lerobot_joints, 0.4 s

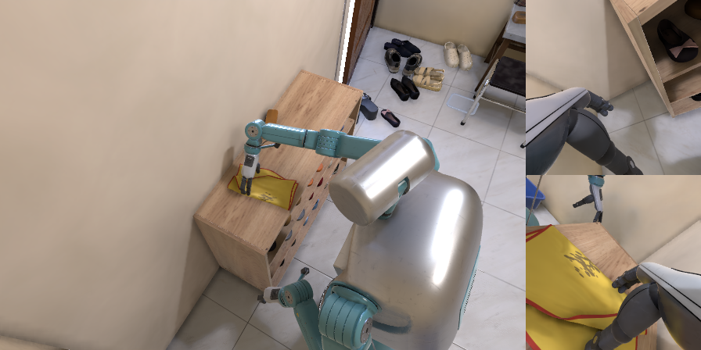R joints 76 11 -38 38 75 -85 -88, 646 -134 635, 0 3 -100, -13 99 3, 93, tips 15 -8 124, 21 100 126, 4 100 125. L joints -3 24 -29 131 -13 -85 56, 342 191 543, -19 -7 -98, -92 -33 20, 96, tips 15 12 123, 21 -106 124, 4 -106 125. Torso joints 113. Camera 169 425 1853, 32 -42 -85, -86 -51 -7
{"right_j1.pos": 76.4, "right_j2.pos": 11.3, "right_j3.pos": -37.6, "right_j4.pos": 37.9, "right_j5.pos": 75.3, "right_j6.pos": -84.7, "right_j7.pos": -88.0, "right_grip.pos": 97, "right_thumb_x.pos": 14.8, "right_thumb_y.pos": -7.7, "right_thumb_z.pos": 123.9, "right_index_x.pos": 21.4, "right_index_y.pos": 99.7, "right_index_z.pos": 125.5, "right_middle_x.pos": 4.3, "right_middle_y.pos": 100.2, "right_middle_z.pos": 125.1, "left_j1.pos": -3.3, "left_j2.pos": 24.0, "left_j3.pos": -28.7, "left_j4.pos": 131.0, "left_j5.pos": -12.5, "left_j6.pos": -85.3, "left_j7.pos": 56.2, "left_grip.pos": 100, "left_thumb_x.pos": 15.2, "left_thumb_y.pos": 12.0, "left_thumb_z.pos": 123.1, "left_index_x.pos": 21.2, "left_index_y.pos": -105.6, "left_index_z.pos": 124.2, "left_middle_x.pos": 4.1, "left_middle_y.pos": -106.2, "left_middle_z.pos": 125.3, "t1.pos": 112.9}

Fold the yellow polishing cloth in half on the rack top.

{"right_j1.pos": 76.0, "right_j2.pos": 12.8, "right_j3.pos": -37.0, "right_j4.pos": 43.0, "right_j5.pos": 75.7, "right_j6.pos": -86.5, "right_j7.pos": -85.6, "right_grip.pos": 73, "right_thumb_x.pos": 15.2, "right_thumb_y.pos": 2.7, "right_thumb_z.pos": 125.2, "right_index_x.pos": 20.5, "right_index_y.pos": 94.1, "right_index_z.pos": 125.9, "right_middle_x.pos": 4.3, "right_middle_y.pos": 96.1, "right_middle_z.pos": 124.9, "left_j1.pos": -3.3, "left_j2.pos": 24.0, "left_j3.pos": -28.7, "left_j4.pos": 131.0, "left_j5.pos": -12.5, "left_j6.pos": -85.3, "left_j7.pos": 56.2, "left_grip.pos": 100, "left_thumb_x.pos": 15.2, "left_thumb_y.pos": 12.0, "left_thumb_z.pos": 123.1, "left_index_x.pos": 21.2, "left_index_y.pos": -105.6, "left_index_z.pos": 124.2, "left_middle_x.pos": 4.1, "left_middle_y.pos": -106.2, "left_middle_z.pos": 125.3, "t1.pos": 112.9}
